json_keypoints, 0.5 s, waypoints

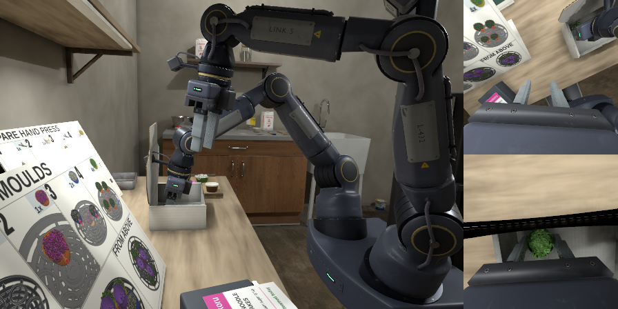R 600 -122 22, 26 1 -97, 3 -100 0, 55. L 503 111 262, 15 -9 -99, -50 -87 0, 40. Base. Camera 515 718 346, -11 -98 -17, -99 11 3
{"right": {"points": [568.6, -122.8, 138.1, 598.4, -84.6, 22.1, 601.0, -159.3, 22.2]}, "left": {"points": [485.6, 121.1, 380.8, 488.1, 84.8, 262.5, 517.9, 136.9, 262.4]}, "base": [0.0, 0.0, 0.000]}

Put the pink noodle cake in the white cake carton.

{"right": {"points": [569.0, -123.9, 149.3, 598.3, -78.3, 33.2, 601.5, -167.9, 33.4]}, "left": {"points": [485.5, 121.0, 380.8, 488.0, 84.8, 262.6, 517.8, 137.0, 262.5]}}
